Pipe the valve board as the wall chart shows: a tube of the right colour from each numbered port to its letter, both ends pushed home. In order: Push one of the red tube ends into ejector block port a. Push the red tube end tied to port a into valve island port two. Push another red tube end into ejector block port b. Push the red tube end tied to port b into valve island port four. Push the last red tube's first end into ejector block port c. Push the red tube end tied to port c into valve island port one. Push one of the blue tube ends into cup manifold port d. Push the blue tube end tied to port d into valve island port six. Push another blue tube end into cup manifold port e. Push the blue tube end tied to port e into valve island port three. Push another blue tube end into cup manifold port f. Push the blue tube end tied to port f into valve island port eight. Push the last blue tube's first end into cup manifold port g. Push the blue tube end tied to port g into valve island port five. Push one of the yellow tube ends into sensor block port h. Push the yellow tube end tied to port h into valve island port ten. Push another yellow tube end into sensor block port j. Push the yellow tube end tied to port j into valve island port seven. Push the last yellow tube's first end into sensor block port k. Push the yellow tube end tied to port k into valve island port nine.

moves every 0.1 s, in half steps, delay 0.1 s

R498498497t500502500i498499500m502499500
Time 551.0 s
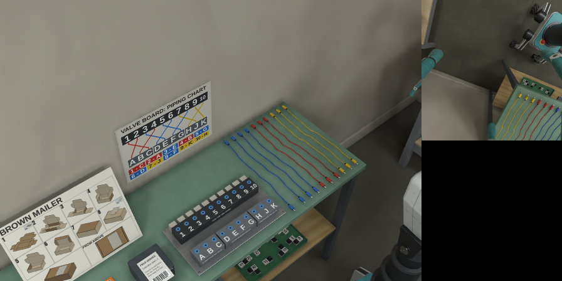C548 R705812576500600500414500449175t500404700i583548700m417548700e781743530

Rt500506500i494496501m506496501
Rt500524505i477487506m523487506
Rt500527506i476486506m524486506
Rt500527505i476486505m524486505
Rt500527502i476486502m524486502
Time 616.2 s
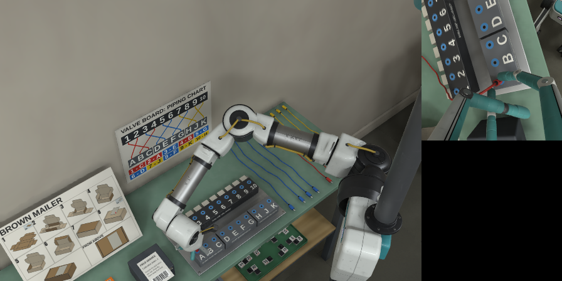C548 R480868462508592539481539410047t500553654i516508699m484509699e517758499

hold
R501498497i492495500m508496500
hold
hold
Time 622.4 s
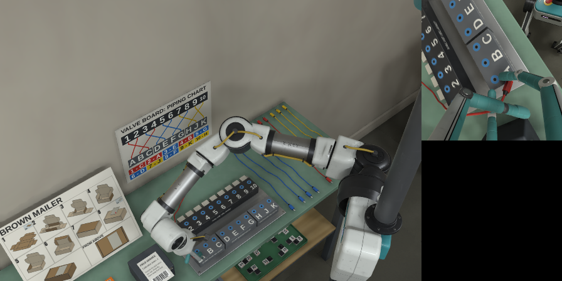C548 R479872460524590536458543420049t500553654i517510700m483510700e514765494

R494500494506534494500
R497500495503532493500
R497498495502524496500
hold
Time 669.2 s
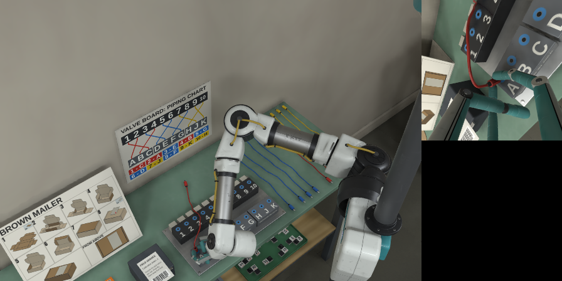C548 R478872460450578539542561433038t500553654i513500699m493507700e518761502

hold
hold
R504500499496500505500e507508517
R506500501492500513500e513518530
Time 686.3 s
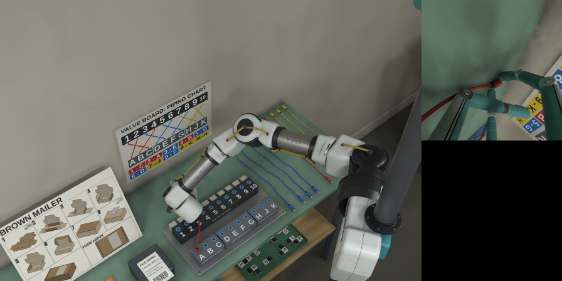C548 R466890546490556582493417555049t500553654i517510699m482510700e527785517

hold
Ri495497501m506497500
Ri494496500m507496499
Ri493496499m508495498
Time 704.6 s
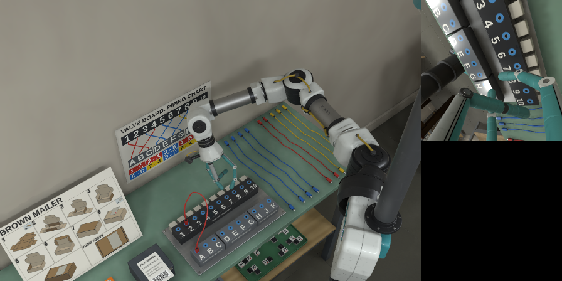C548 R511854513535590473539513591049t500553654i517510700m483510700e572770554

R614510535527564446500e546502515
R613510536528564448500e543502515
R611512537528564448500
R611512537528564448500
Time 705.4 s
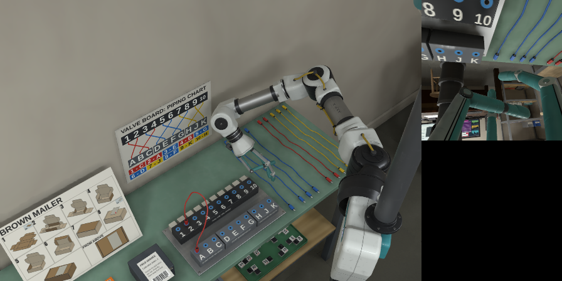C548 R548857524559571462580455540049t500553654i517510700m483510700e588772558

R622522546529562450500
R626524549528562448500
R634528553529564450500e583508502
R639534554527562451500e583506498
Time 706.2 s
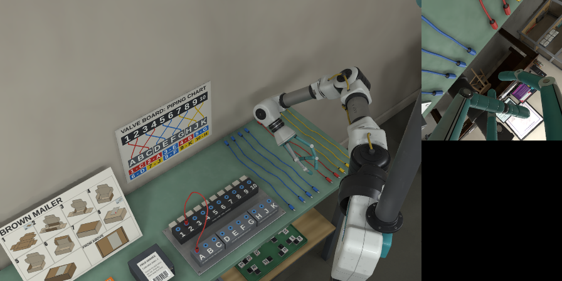C548 R594868542558551436540414468049t500553654i517510700m483510700e618776559

R575558530506510491500
R557558520504504495500e493528497
R538552513
R527542508
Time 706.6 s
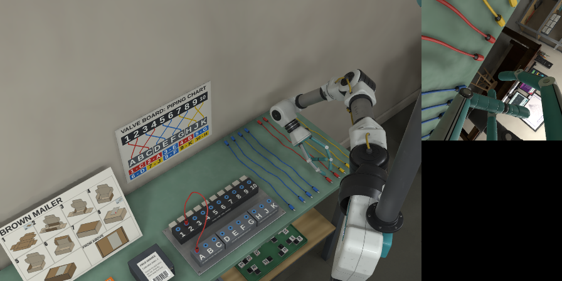C548 R607878547556549433532413463049t500553654i517510700m483510700e619779558

R517524503
R507510500
hold
hold
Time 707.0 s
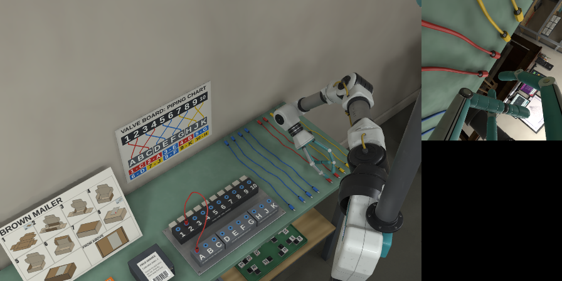C548 R609883548556549434532413463049t500553654i517510700m483510700e618781558

hold
hold
R502504496500504500500
R502512496500506500500
R502522496500508500500
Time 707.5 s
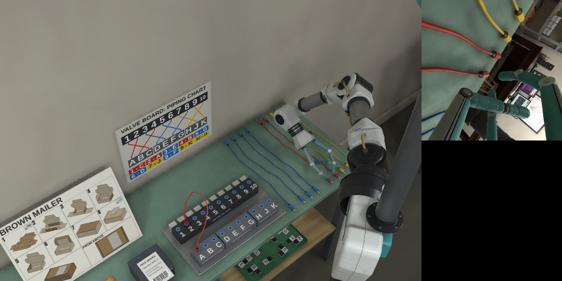C548 R609884548555549433531413462049t500553654i517510700m483510700e617781558

R502526496
R502526496
R502522496501502502500
R502518496
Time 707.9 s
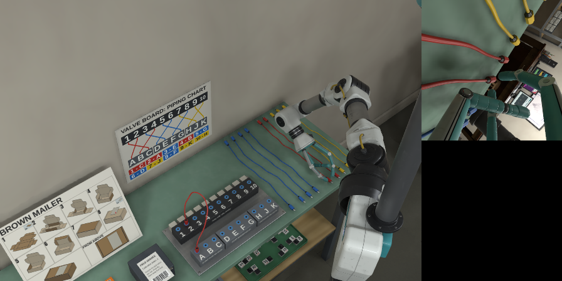C548 R609888548554549432530413461049t500553654i517510700m483510700e615783558

R501512497
R501506497
hold
hold
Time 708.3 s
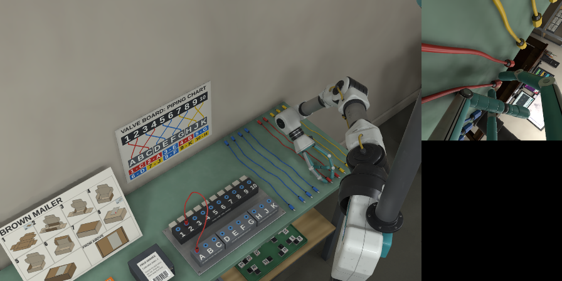C548 R609891548553550431531413461049t500554654i517510700m483510700e614785558

hold
Ri495498501m505497501
hold
Ri495497500m505497500
Ri494496499m506496499
Ri493495499m507495499
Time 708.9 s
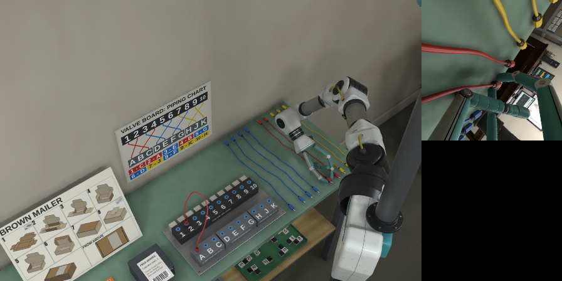C548 R609890548553550431531413461043t500554654i513508700m487508700e614785558

hold
Ri493494499m508494498
Ri492493497m509493497
Ri491492497m509492497
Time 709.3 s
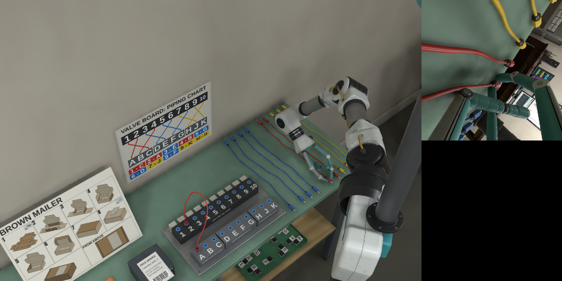C548 R609890548553550431531413461040t500553654i511507701m489507701e614785558

Rm509492496
Ri491493496
hold
hold
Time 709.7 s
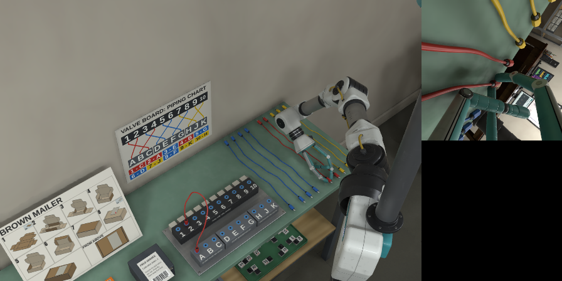C548 R609890548553550431531413461039t500553654i511506701m489506701e614785558

R502474499505500504500
R498444501509500506500i491494497
R496404508517506511500i492497498m509496498
R491374511522512512500m508500498
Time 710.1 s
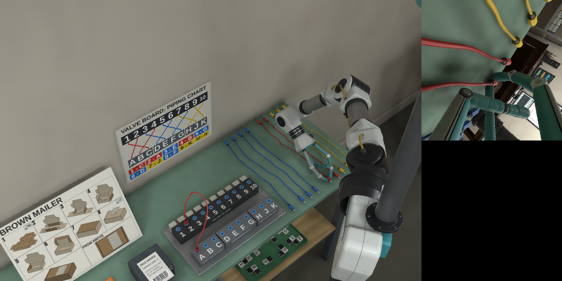C548 R609885549552553433532415458037t500553654i511501700m489501700e622779558

R486348522532526515500i492499498m508499498
R479332530537536516500i491498497m508498497e644454453
R476326540540546517500i491497497m508497497e638470444
R471326543540552517500
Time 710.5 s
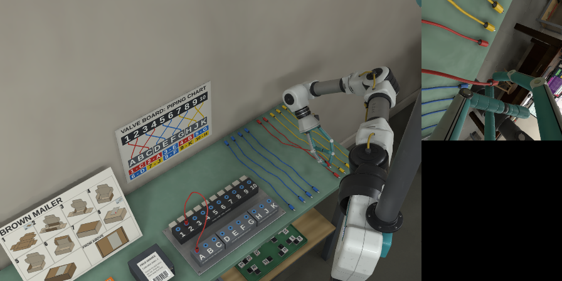C548 R605862553537569438532428438037t500553654i511501700m490501700e647769551

R464332548536558515500
R454338554532562512500e547448469
R439348564523568509500
R425356571516572506500
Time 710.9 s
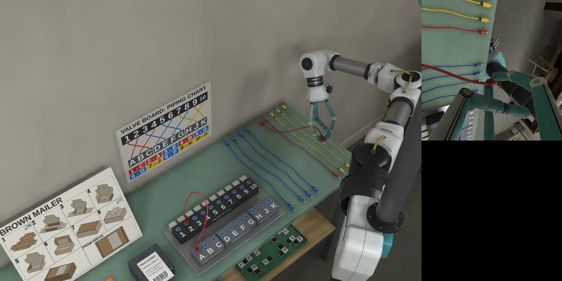C548 R597835563510584447513446416037t500553654i511500700m489500700e659763544

R409370580506576506500
R400384581498576504500
R389398578489574505500
R379406571486568507500
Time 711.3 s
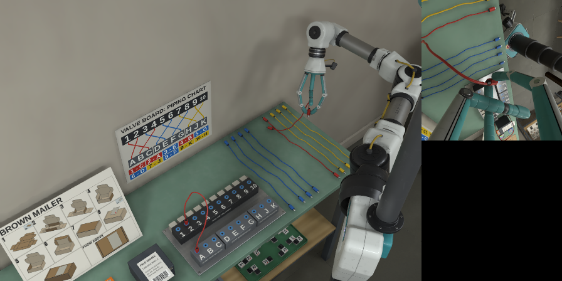C548 R583816575488587452481450415037t500553654i511500700m489500700e655762546

R367418560481562510500
R357428545478554514500
R347440522478546517500
R340452498479536519500
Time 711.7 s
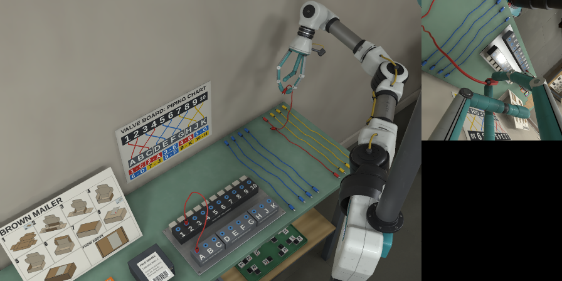C548 R556800587463579451453439436037t500553654i511500700m489500700e636765555

R340462469482528517500
R342472446484522515500
R345480425486516514500
R349486413488512515500
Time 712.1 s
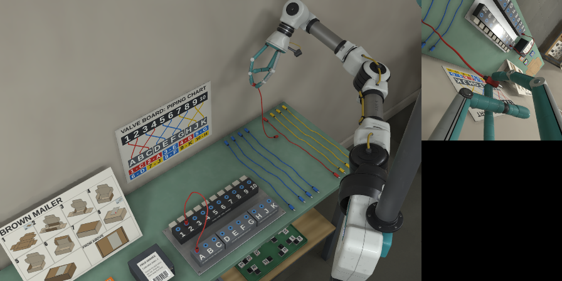C548 R528793583448570450450428451037t500553654i511500700m489499700e626768558

R352490404490510514500
R356492399490508514500e453514509
R358496398491506511500e442512507
R358500395491506511500
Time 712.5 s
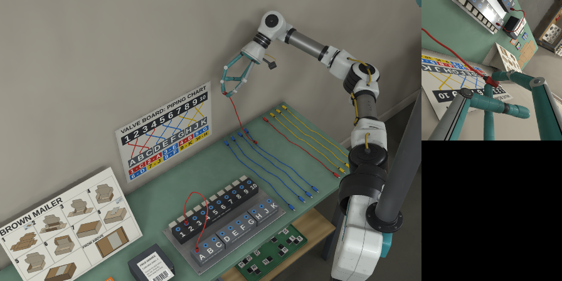C548 R505792570442563449452423458037t500553654i511500700m489499700e620769559

R362510393494504509500
R367520386
R382530377498502504500
R398536364
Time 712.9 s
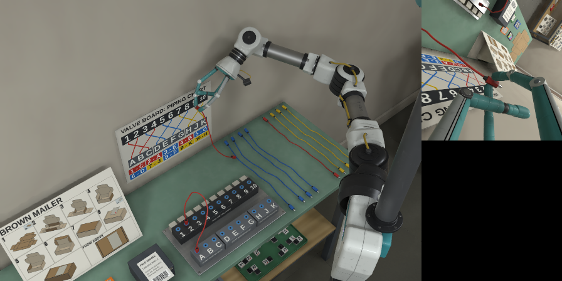C548 R478794550438558448455419463037t500553654i511500700m489499700e604773560

R430538347
R463536335501498502500
R497532329501490502500
R524530330501480502500e500506500
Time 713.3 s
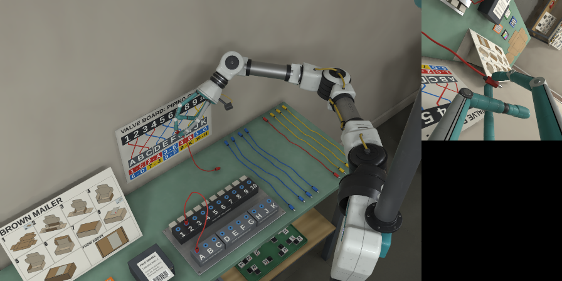C548 R466800524437558448456418463037t500553654i511500700m489499700e599776559

R546534338498460501500
R560536348500440500500
R570542360501422497500
R574548372505412497500
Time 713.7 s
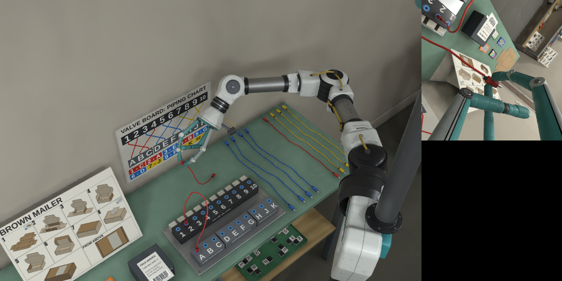C548 R472806500448558437464418455037t500553654i511500700m489499700e597777559

R574552386516412494500
R571552400527416494500
R565550416546424493500
R556548429561434498500
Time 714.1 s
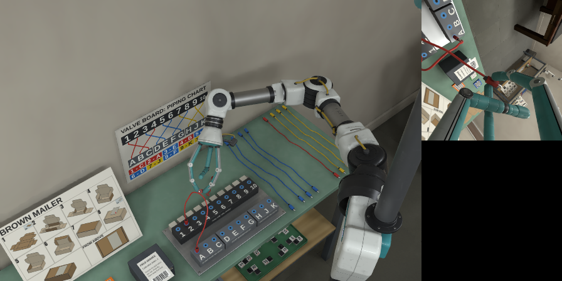C548 R489816477489566426492425435037t500553654i511500700m489499700e579781555

R550550441572442503500
R545552449578450509500
R540556455579454515500
R537560461579456522500
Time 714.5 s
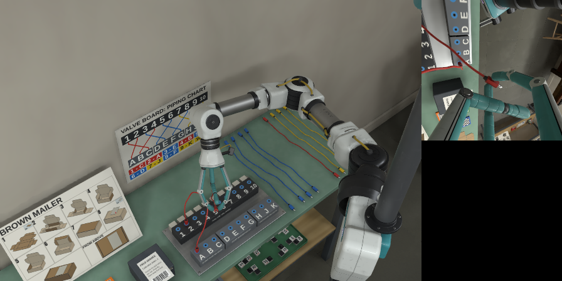C548 R497826470508588452517452414037t500553654i511500700m489499700e566776551

R532566465578456527500e414442449
R528570470577458533500e414444442
R518576473575460537500e407454432
R511582476573462541500
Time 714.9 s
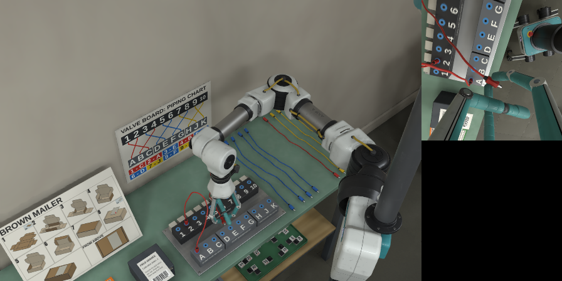C548 R502838467500600498543498410037t500553654i511500700m489499700e550766542

R496586476568464544500
R481580474561466546500
R462574468554472541500
R449572467545480535500
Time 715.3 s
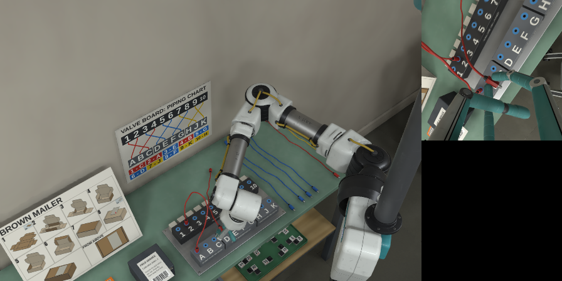C548 R500852466473590534556544430037t500553654i511500700m489499700e532765526

R445568482531490525500
R451562502517496515500e476534456
R464552519507498507500e497522492
R476540521e504512507
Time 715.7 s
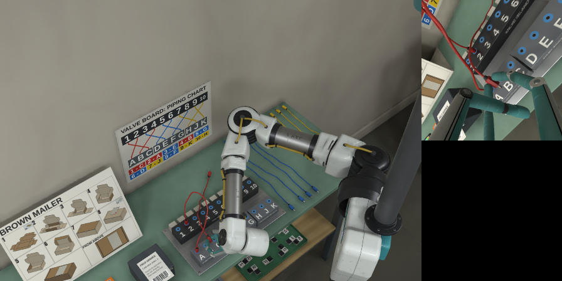C548 R490863464456575549552566446037t500553654i511500700m490499700e521772509

R488526515
hold
R500502500
R501498497
